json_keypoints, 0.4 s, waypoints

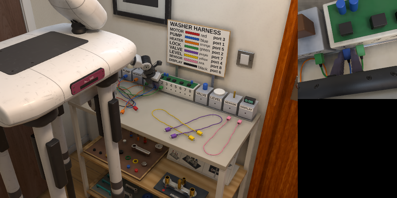R 835 120 48, 48 0 -88, 0 -100 0, 17. Base. Camera -544 -789 965, 70 49 -52, 57 -82 -1
{"arm": {"points": [777.6, 120.2, 153.6, 835.4, 138.5, 48.4, 835.4, 101.7, 48.4]}, "base": [0.0, 0.0, 0.000]}

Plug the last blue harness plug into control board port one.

{"arm": {"points": [786.5, 119.5, 153.0, 845.2, 130.1, 48.4, 845.3, 110.1, 48.3]}, "base": [0.1, 0.0, 0.000]}
